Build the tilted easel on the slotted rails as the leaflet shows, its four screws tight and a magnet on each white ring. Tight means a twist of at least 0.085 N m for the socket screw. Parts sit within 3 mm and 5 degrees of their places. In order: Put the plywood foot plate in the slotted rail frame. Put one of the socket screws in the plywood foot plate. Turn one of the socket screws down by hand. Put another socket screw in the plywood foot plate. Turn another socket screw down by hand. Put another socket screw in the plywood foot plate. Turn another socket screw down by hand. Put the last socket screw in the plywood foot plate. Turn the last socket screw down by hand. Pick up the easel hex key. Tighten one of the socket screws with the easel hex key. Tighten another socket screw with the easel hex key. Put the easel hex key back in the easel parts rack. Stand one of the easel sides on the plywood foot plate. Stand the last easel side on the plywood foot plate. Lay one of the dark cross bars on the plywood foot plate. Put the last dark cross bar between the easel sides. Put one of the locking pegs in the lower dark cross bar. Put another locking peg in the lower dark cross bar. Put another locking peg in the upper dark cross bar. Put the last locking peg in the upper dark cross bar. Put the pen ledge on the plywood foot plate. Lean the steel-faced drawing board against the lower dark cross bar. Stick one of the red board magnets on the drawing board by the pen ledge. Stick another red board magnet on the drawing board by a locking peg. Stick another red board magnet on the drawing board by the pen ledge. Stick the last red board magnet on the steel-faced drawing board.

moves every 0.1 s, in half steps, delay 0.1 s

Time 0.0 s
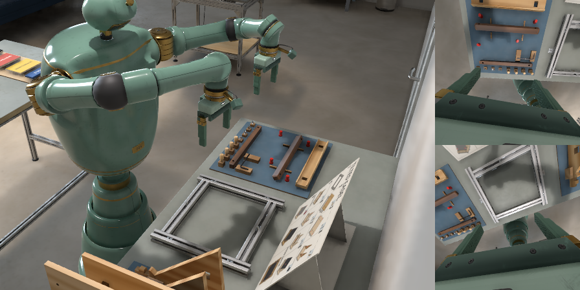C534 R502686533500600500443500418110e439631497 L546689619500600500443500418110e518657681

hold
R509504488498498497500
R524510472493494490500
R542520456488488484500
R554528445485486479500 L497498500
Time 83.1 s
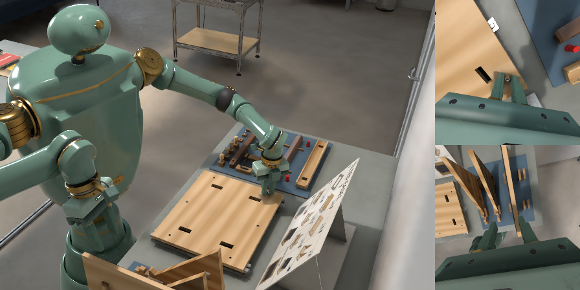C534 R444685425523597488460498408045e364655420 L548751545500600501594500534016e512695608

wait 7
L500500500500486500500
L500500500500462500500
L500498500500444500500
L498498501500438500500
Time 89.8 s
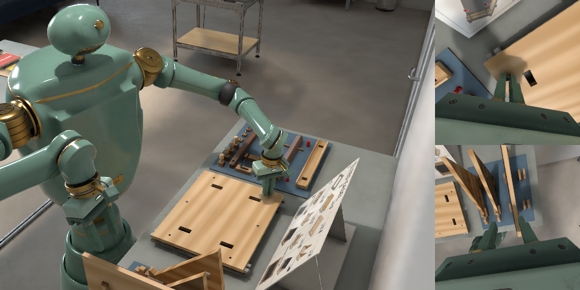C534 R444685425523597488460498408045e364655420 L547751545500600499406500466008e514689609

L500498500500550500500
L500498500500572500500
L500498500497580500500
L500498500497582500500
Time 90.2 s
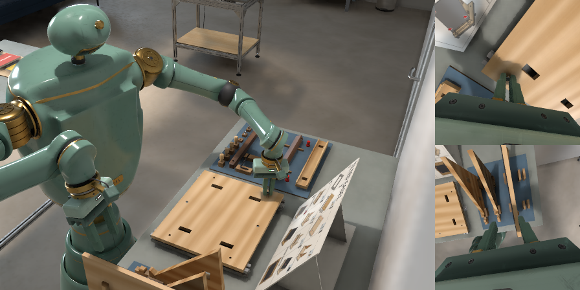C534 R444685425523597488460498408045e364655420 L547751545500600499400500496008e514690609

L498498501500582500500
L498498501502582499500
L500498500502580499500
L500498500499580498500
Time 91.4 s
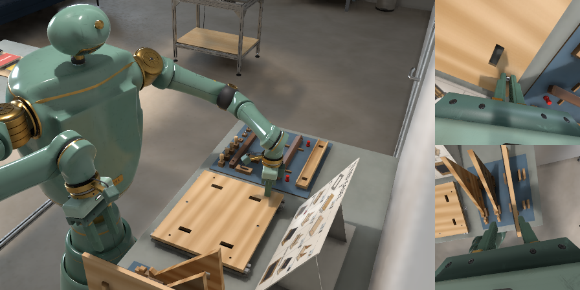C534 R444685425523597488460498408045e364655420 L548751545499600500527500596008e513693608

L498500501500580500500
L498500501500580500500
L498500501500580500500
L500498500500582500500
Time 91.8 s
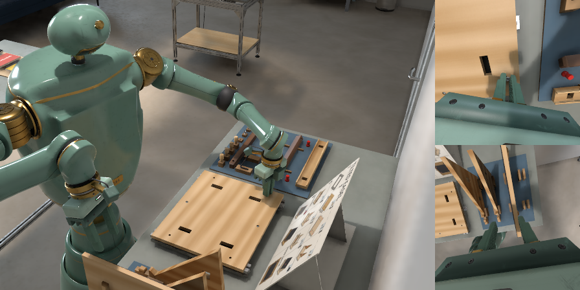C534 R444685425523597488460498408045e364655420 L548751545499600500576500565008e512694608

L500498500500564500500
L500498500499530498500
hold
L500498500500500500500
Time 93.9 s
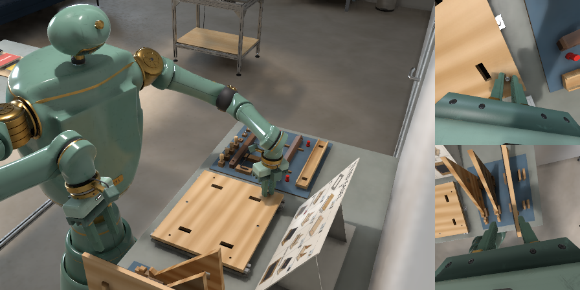C534 R444685425523597488460498408045e364655420 L548751545500600501587500550016e512694608

L500498500500436500500
L500500500500438500500
L498500501500438500500
L498500501500438500500
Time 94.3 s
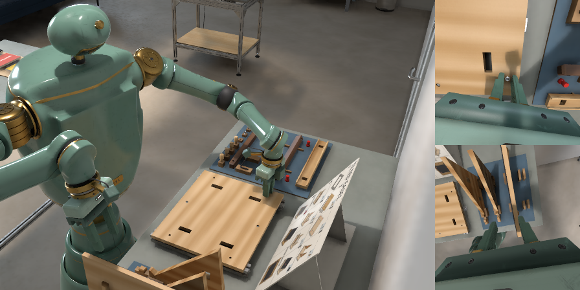C534 R444685425523597488460498408045e364655420 L548751545499600500559500580016e513693608

L498498501500438500500
L500498500500436500500
L499498498500438500500
L500498500500438500500
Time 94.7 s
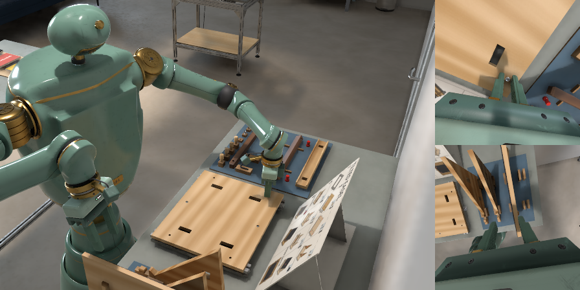C534 R444685425523597488460498408045e364655420 L548751545499600500511500599016e513692608

L498498501500438500500
L498500501500436500500
L500500500500438500500
L501500502500438500500
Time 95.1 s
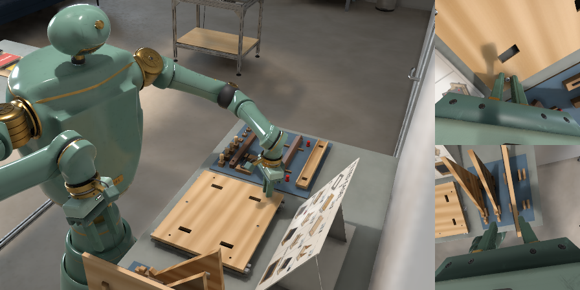C534 R444685425523597488460498408045e364655420 L547751545499600499465500594016e513692608

L500498503500438500500
L498498501500438500500
L498498501500438500500
L500500500500436500500
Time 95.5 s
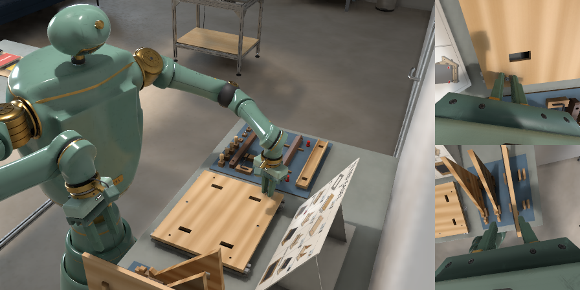C534 R444685425523597488460498408045e364655420 L547751545499600499427500569016e514691609

L500500500498436501500
L499500498498438501500
L500498500500438500500
L500498500501438502500
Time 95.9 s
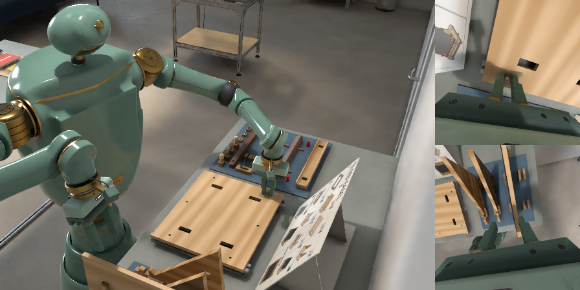C534 R444685425523597488460498408045e364655420 L547751545500600498404500528016e514690609

L498498501501438502500
L498500501500438500500
L498500501500438500500
L500498500500450500500
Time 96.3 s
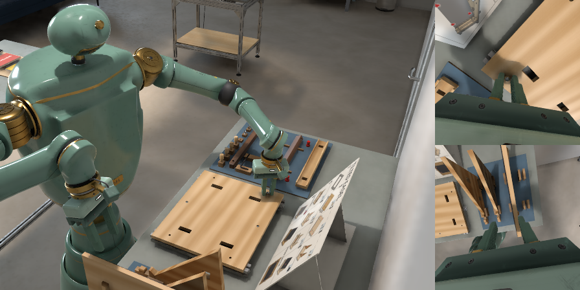C534 R444685425523597488460498408045e364655420 L547751545500600499402500483016e514689609

L500498500500476500500
L500500500500494500500
hold
hold
hold
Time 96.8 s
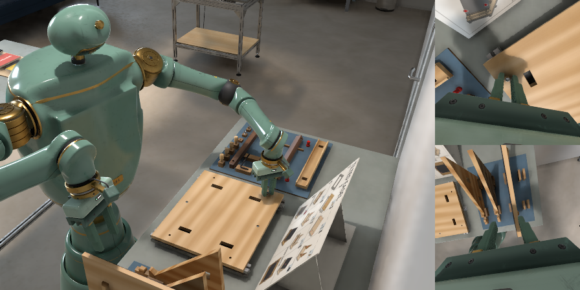C534 R444685425523597488460498408045e364655420 L547751545500600499406500466016e514689609

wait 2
L498498501500500500496
hold
L500498500500500500496
L500498500500500500497
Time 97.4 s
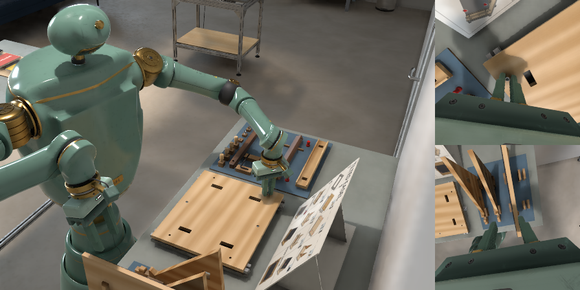C534 R444685425523597488460498408045e364655420 L547751545500600499406500466010e514689609

hold
L500500500500500500497
hold
hold
hold
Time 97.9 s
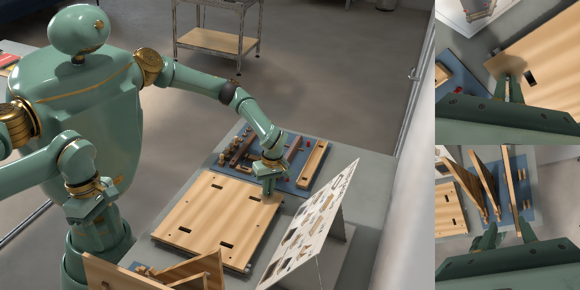C534 R444685425523597488460498408045e364655420 L547751545500600499406500466008e514689609

hold
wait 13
L500498500499518498500
L498500501499550498500
L498500501500572500500
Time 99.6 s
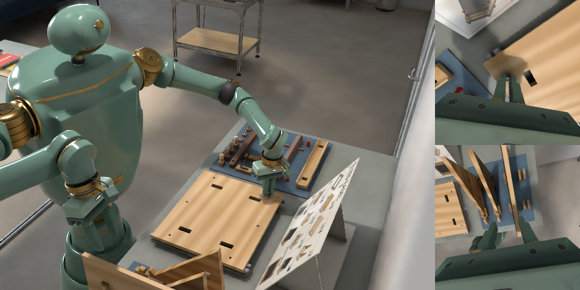C534 R444685425523597488460498408045e364655420 L547751545500600499404500471009e514689609

L498500501500580500500
L500500500500580500500
L500500500500580500500
L500500500500580500500
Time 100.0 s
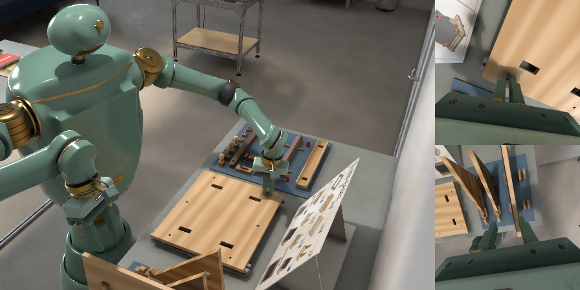C534 R444685425523597488460498408045e364655420 L547751545499600499404500526009e514690609

L500498500500582500500
L498498501500582500500
L498498501499580498500
L500498500499580498500
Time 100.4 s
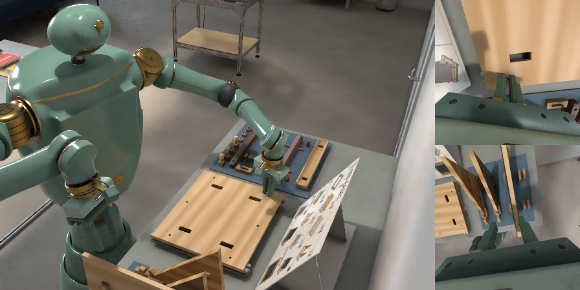C534 R444685425523597488460498408045e364655420 L547751545499600499435500576009e514691608

L500500500500582500500
L500500500500582500500
L500500500499580498500
L500500500499580498500
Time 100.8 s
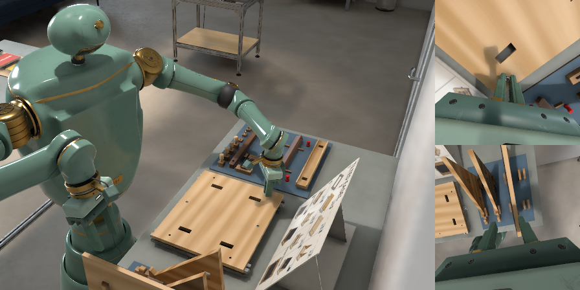C534 R444685425523597488460498408045e364655420 L548751545498600500490500599009e513692608

L498498501500582500500
L498498501500582500500
L500498500499580498500
L500498500499580498500
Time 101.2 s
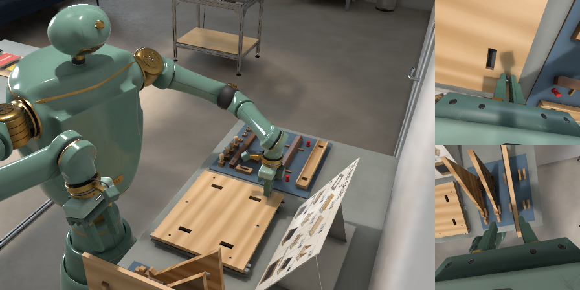C534 R445685425523597488460498408045e364655420 L548751545499600500547500588009e513693608

L500498500500580500500
L500498500500582500500
L500498500500564500500
L500498500499532498500
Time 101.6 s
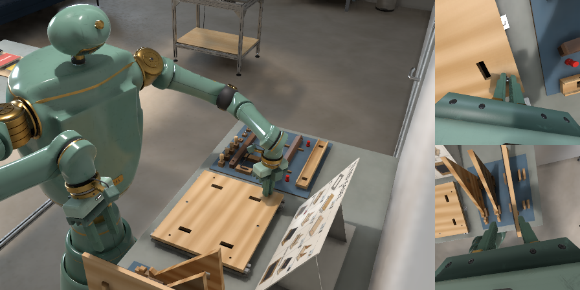C534 R444685425523597488460498408045e364655420 L548751545499600501589500546009e512693608

hold
hold
L500500500500500500507
hold
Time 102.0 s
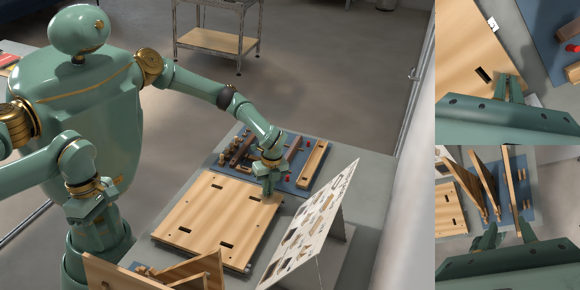C534 R444685425523597488460498408045e364655420 L548751545500600500594500533009e512694608

hold
L498498501
hold
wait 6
L500500500500486500500
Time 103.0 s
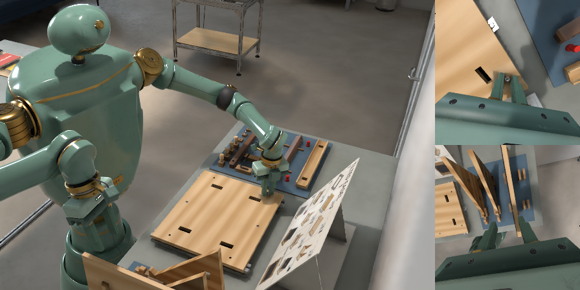C534 R444685425523597488460498408045e364655420 L548751545500600500594500533016e512694608

L500500500500462500500
L500498500500444500500
L498498501500436500500
L498500501500436500500
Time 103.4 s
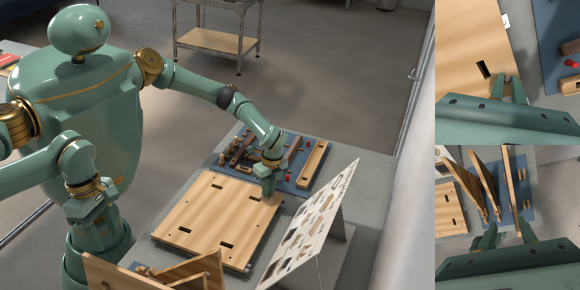C534 R444685425523597488460498408045e364655420 L548751545500600500580500559016e512693608

L498500501500438500500
L500498500500438500500
L500498500500438500500
L500500500500438500500
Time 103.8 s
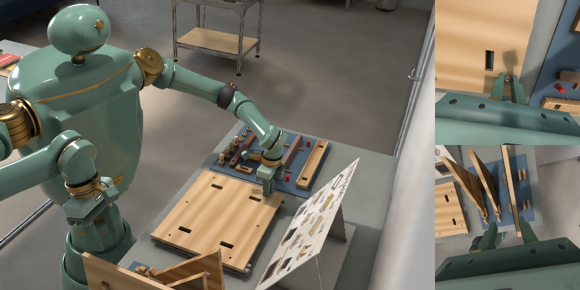C534 R444685425523597488460498408045e364655420 L548751545500600500545500589016e513693608

L498500501500438500500
L498498501500438500500
L498498501500438500500
L500498500500438500500
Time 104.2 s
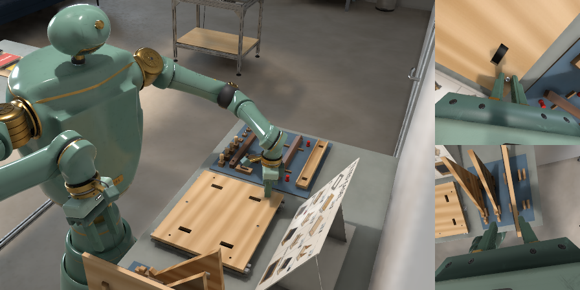C534 R444685425523597488460498408045e364655420 L548751545500600500500500600016e513692609

L500500500500438500500
L501500502500436500500
L501500502500438500500
L498498501498438501500
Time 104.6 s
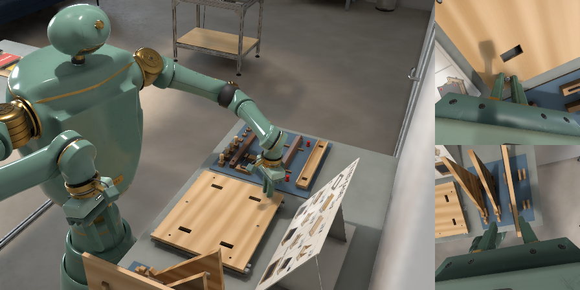C534 R444685425523597488460498408045e364655420 L548751545500600500455500589016e513691609

L497498500498436501500
L499498498500436500500
L500500500501438502500
L500500500501438502500
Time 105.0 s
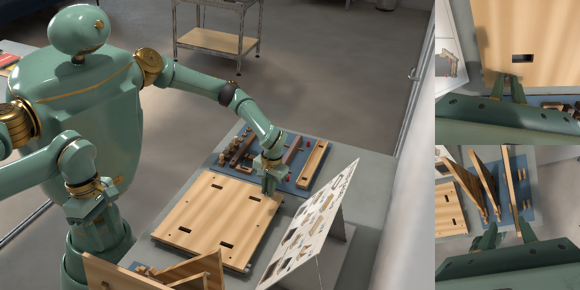C534 R444685425523597488460498408045e364655420 L547751545500600499420500560016e514690609

L500498500500438500500
L497498500500438500500
L498498501500438500500
L500500500500438500500
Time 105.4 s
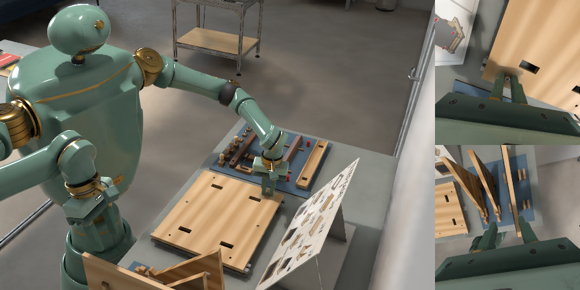C534 R444685425523597488460498408045e364655420 L547751545500600499402500518016e514689609

L500500500500436500500
L498498501500436500500
L498498501500452500500
L498500501500476500500
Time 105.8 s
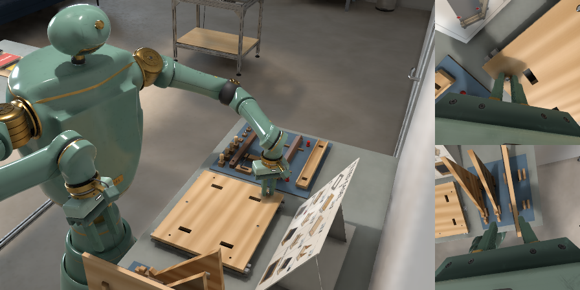C534 R444685425523597488460498408045e364655420 L547751545500600499404500472016e514688609

L500500500
hold
hold
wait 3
L498500501500500500496
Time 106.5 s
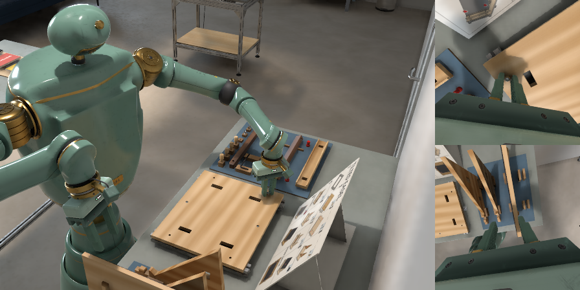C534 R444685425523597488460498408045e364655420 L547751545500600499406500467016e515688609

hold
L498498501500500500497
L500498500
L500498500498500501497
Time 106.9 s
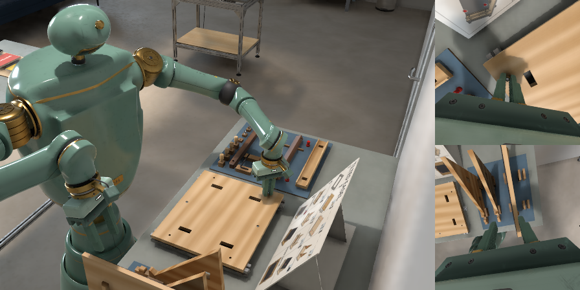C534 R445685425523597488460498408045e364655420 L547751545500600499406500467009e515688609

hold
L500498500500500500500
hold
hold
